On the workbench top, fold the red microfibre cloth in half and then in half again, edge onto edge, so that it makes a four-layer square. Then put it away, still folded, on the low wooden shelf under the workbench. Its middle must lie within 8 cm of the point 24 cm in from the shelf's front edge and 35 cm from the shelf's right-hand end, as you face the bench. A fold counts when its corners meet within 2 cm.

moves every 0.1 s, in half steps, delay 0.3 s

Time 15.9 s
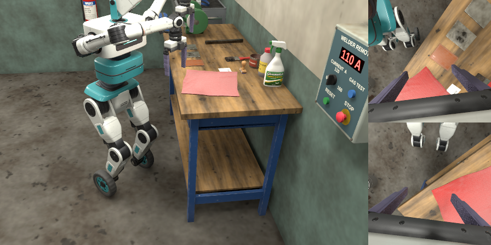C533 R491675652500600500561500579128e427613612 L503655743500600500561500579128e472602810

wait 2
L497502494499498501500
L492502488494496503500
L491504481489492506500e493502504
L488504472485490508500e492502506
L482504464481486509500e490504507
L479504455476482511500e488504508
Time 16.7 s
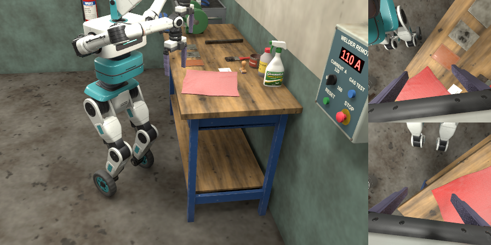C533 R491675652500600500561500579128e427613612 L501655741498600497560504580128e472603810

L477498448474478514500e488506508
L474492440470474518500e489508509
L475486433465470522500e486508512
L478478427461466527500e486510512
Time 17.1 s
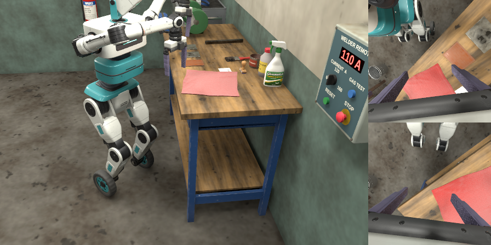C533 R491675652500600500561500579128e427613612 L497656732492598481548521585128e470603811

L482468426460460531500e483512512
L489456424459456535500e481514515
L499444425455452540500e479516516
L512432429452448546500e478518518
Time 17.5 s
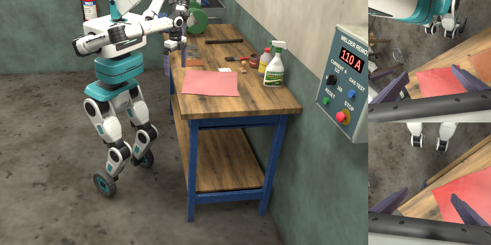C533 R491675652500600500561500579128e427613612 L492652717482586453520550584128e467605813

L529424437451444553500e478518518
L548416449448440558500e477522516
L567414466447436563500
L584418488447436568500
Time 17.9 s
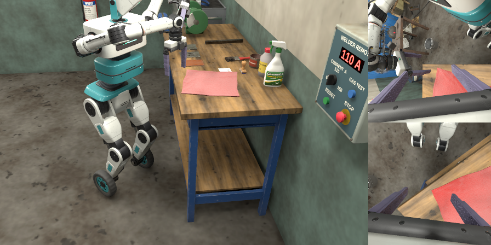C533 R491675652500600500561500579128e427613612 L493639701483558420470574560128e463607816

L604426512446436576500
L620444535443434581500
L628468559442432586500
L629496582442434588500
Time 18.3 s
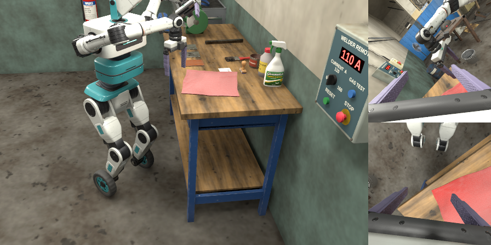C533 R491675652500600500561500579128e427613612 L509621695508519402417556504128e458612820

L621524593444438584500
L599542587453446574500
L572548567467460559500e502528507
L548546545476474546500e513534507
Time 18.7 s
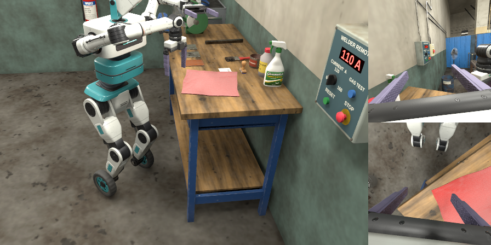C533 R491675652500600500561500579128e427613612 L537616710551498414415484450128e453619823

L531546526486484539500e517530505
L519550512489490539500e521528503
L507562498487496546500e528532502
L497586483481498564500e540540501
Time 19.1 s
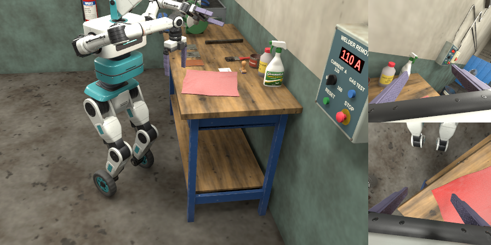C533 R491675652500600500561500579128e427613612 L552627723572507431448439440128e453626825

L480614465476496584500e558544494
L464622453477492596500e569542488
L452614452485488593500e576538480
L443602461495484585500e573528475
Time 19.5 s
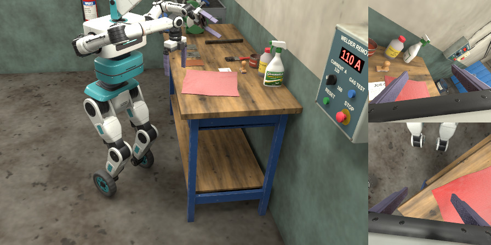C533 R491675652500600500561500579128e427613612 L553640722568525431475420446128e459634826

L441590470504480578500e570518472
Re500504500 L440580480511480570500e565516468
L439566489515478563500e561508470
L438556499520478554500e556498470
